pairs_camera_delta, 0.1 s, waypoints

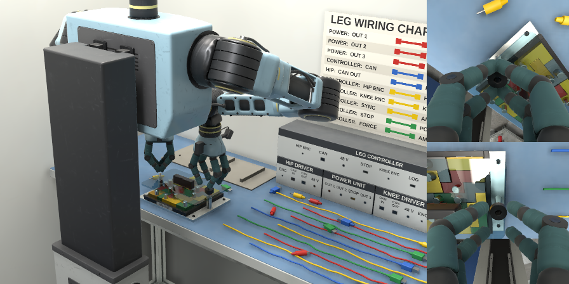R -11 103 1634, -1 93 37, 77 25 -59, 20, tips 19 -18 131, 19 18 131, -19 18 131, -19 -18 131. L -156 67 1749, -1 93 36, 99 -2 10, 0, tips 19 3 130, 19 -6 131, -19 -5 130, -19 4 130. Base. Camera 787, 1 -93 -37

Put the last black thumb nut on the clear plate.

R: position x=+0 y=+1 z=+0 rotation rx=-0.3 ry=+0.2 rz=+0.0 grip=+1 thumb thumb_x=+0 thumb_y=+0 thumb_z=+0 index index_x=+0 index_y=+0 index_z=+0 middle middle_x=+0 middle_y=-1 middle_z=+0 ring ring_x=+0 ring_y=+0 ring_z=+0 | L: position x=+2 y=+0 z=+0 thumb thumb_x=-1 thumb_y=-25 thumb_z=-17 index index_x=+0 index_y=+36 index_z=-30 middle middle_x=+0 middle_y=+36 middle_z=-29 ring ring_x=+0 ring_y=-36 ring_z=-29 | base forward=+1 left=+0 turn_left=+0.0
